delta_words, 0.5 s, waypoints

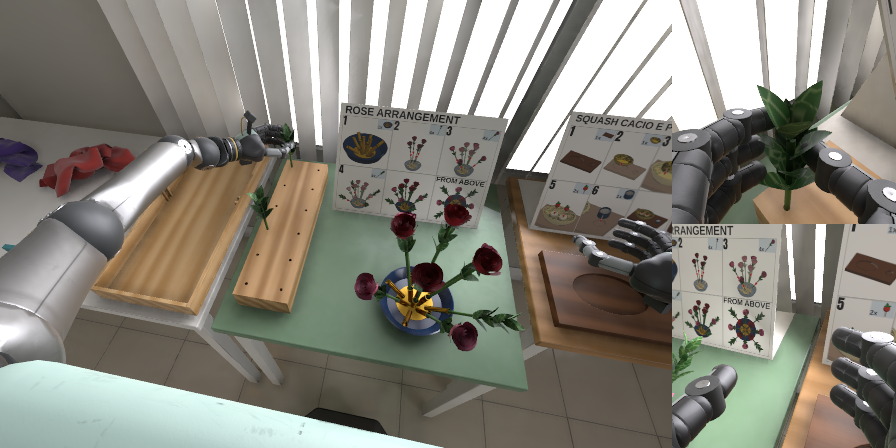R 491 484 327, -19 38 91, 98 2 20, 66, tips 0 -43 145, 23 41 146, 0 41 146, -23 41 146. L -144 576 722, 74 32 60, 61 8 -79, 25, tips 0 21 145, 23 -12 147, 0 -21 147, -23 -19 147. Base. Camera 739, 0 80 60, 100 0 0

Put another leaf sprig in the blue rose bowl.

R right 0 open 1t500500500i500501500m500501500r500500500 L up 9 tipaway 0 close 15t500492498i500503499m500505499r500504499 B500500500
